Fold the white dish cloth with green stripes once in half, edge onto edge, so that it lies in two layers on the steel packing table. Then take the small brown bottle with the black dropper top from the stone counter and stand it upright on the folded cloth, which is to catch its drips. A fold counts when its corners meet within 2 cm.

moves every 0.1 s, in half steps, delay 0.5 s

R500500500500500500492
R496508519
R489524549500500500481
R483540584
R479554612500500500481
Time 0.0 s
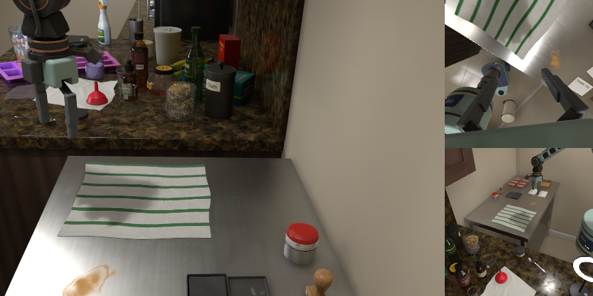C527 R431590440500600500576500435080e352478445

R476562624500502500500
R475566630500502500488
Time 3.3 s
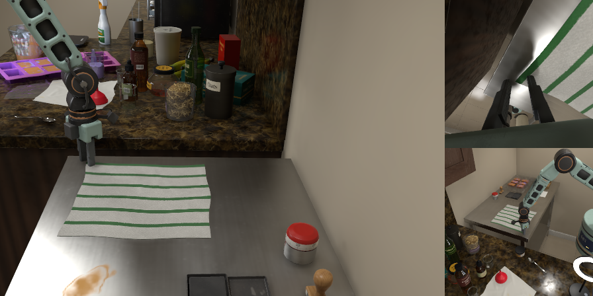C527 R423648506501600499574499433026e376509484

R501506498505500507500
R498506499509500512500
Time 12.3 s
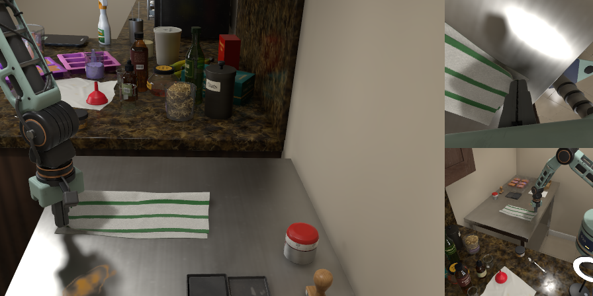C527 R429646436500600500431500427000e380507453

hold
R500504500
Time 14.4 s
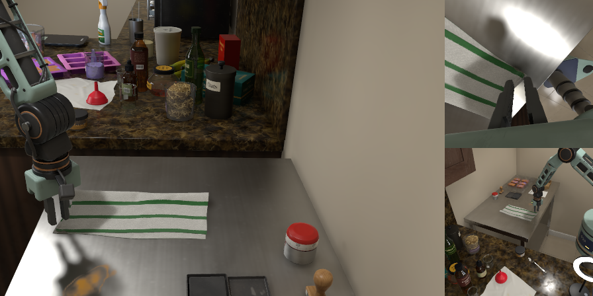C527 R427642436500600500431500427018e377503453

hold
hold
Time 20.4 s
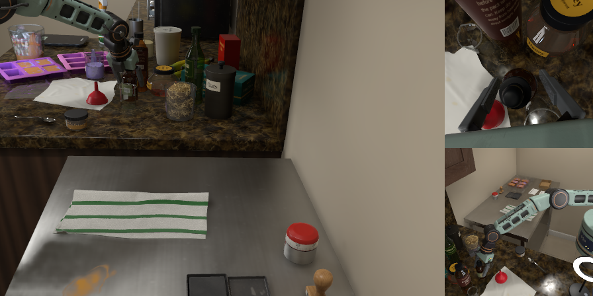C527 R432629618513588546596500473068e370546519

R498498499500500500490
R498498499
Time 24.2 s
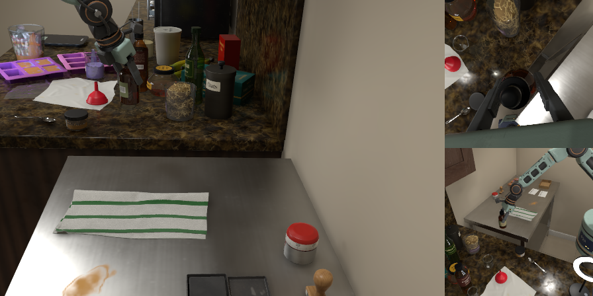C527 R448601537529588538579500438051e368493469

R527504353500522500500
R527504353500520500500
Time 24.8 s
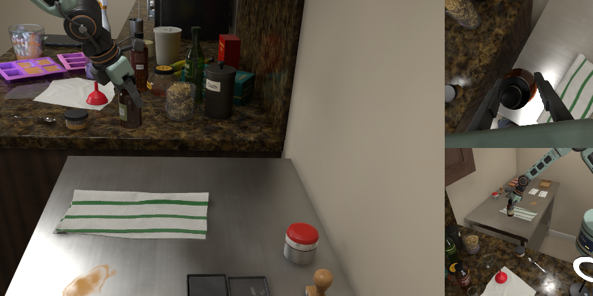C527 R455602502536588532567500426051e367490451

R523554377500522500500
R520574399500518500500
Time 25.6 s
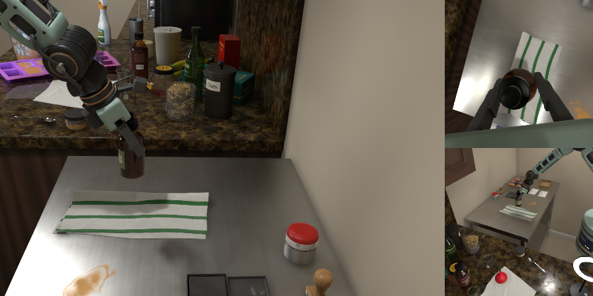C527 R464610457542588523548500412051e368495430

R499526502
hold
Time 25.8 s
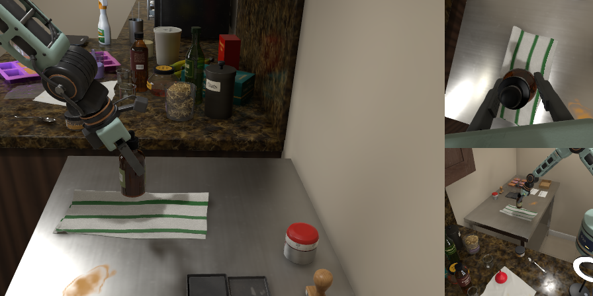C527 R465618453543588522545500411051e371500428

hold
hold
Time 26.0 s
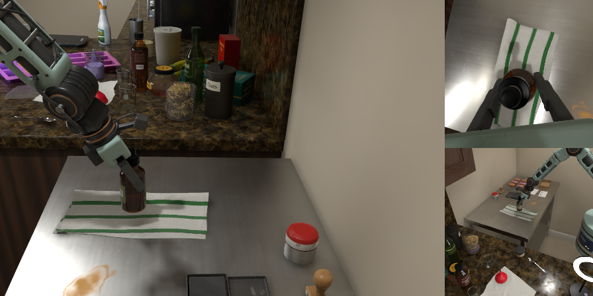C527 R465626451543588521544500410051e374505426

hold
hold
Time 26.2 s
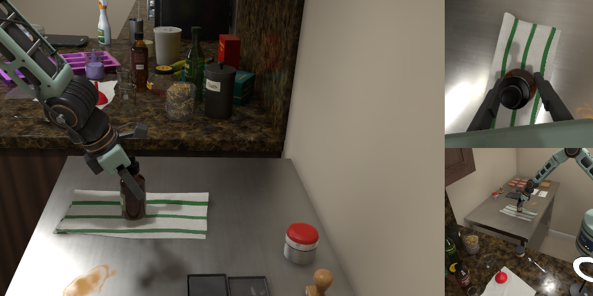C527 R465630451543588521544499410051e376507426

R500500500502500501521
hold
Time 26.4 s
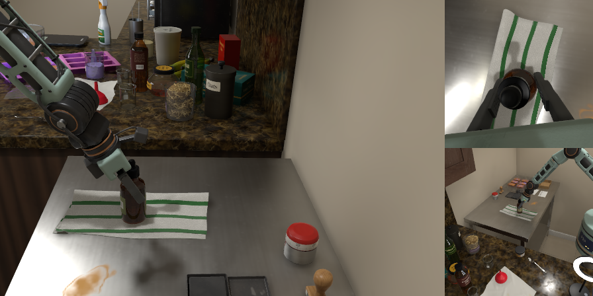C527 R465631451543588520544499410051e377508426

hold
hold
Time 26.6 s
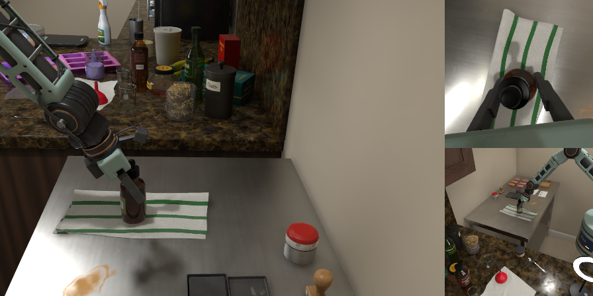C527 R465631451543588520544499410051e377508426

hold
hold
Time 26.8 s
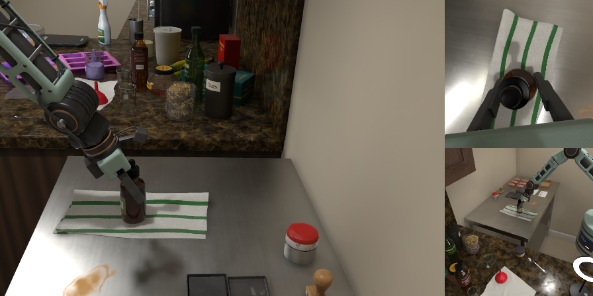C527 R465631451543588520544499410051e377508426

R493486496
R484466491
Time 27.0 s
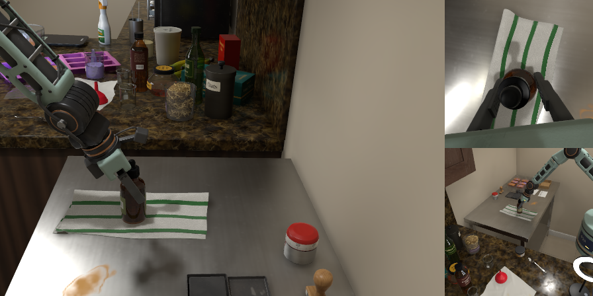C527 R465631451543588521544500410051e377508426

R471438486
R460416482
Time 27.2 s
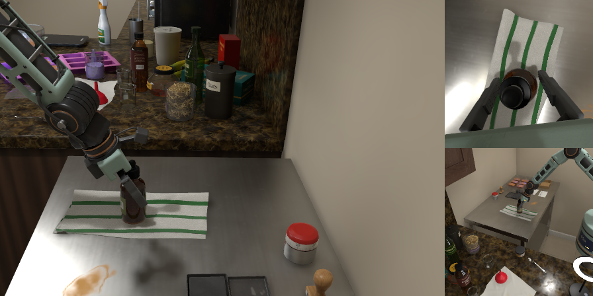C527 R465631451543588521544500410072e377508426

R457400478
R459394479
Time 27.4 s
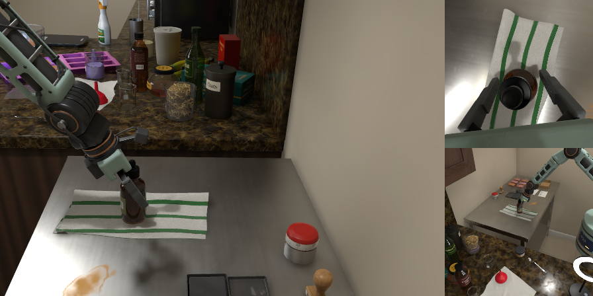C527 R465631451543588521544500410072e377508426

R466398483
R475412488
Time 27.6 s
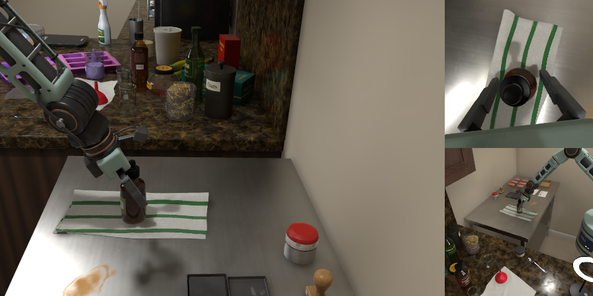C527 R465630451543588521544500410072e376507426

R485436494
R492464498
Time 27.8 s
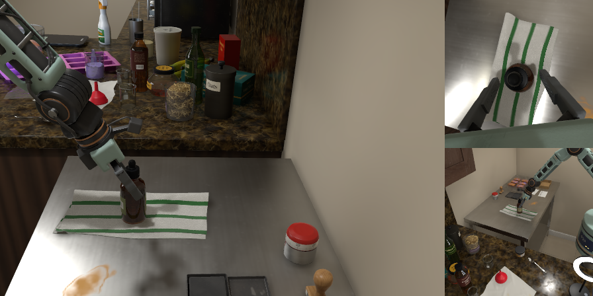C527 R462624449543588521544500410072e372502425

hold
hold
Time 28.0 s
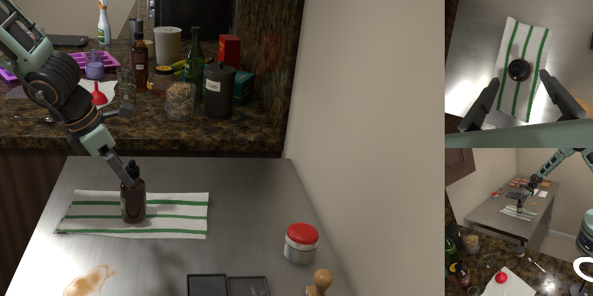C527 R458615448543588521544500410072e366495424

hold
hold
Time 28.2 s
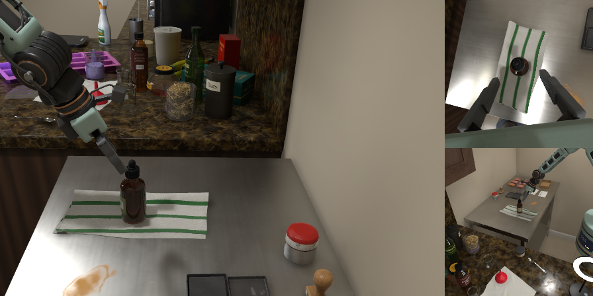C527 R456607446543588521544500410072e361490424

hold
hold
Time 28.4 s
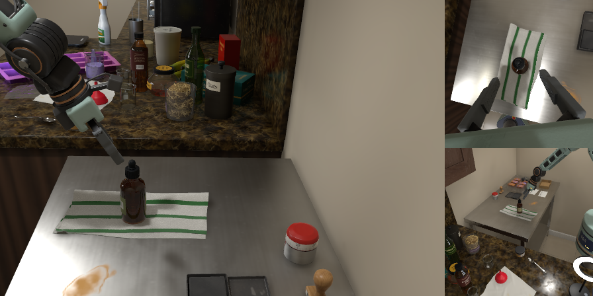C527 R455603446543588521544500410072e359488425

hold
hold
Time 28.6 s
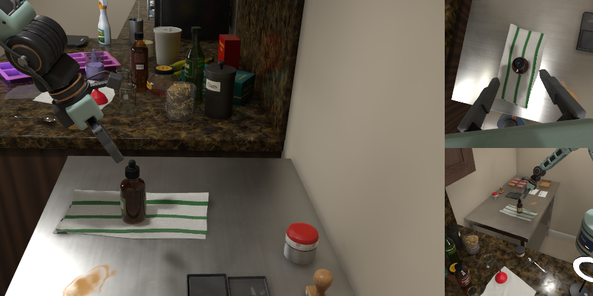C527 R455603446543588521544500410072e358488425

hold
hold
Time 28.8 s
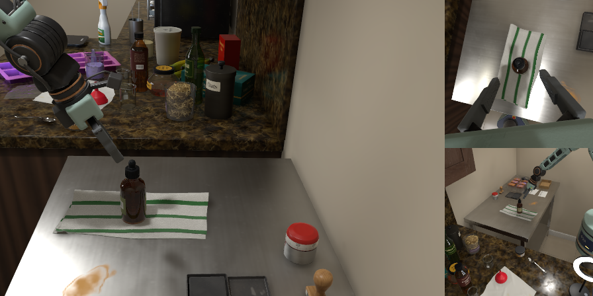C527 R455603446543588521544500410072e358488425

hold
hold
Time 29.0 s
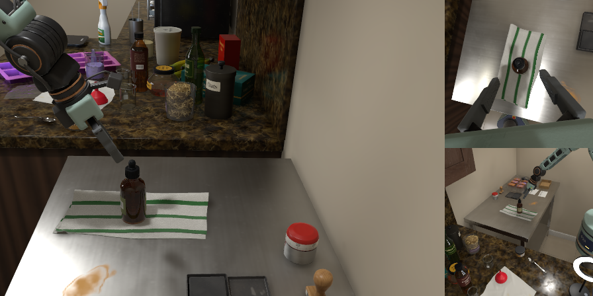C527 R455603446543588521544500410072e358488425

hold
hold
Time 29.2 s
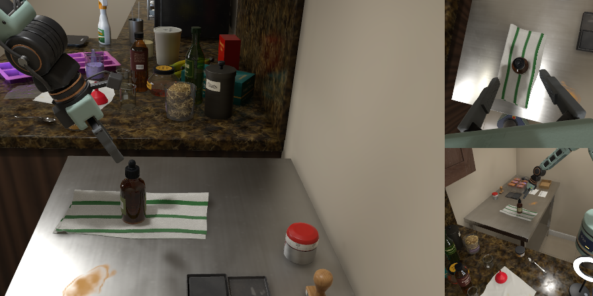C527 R455603446543588521544500410072e358488425

done
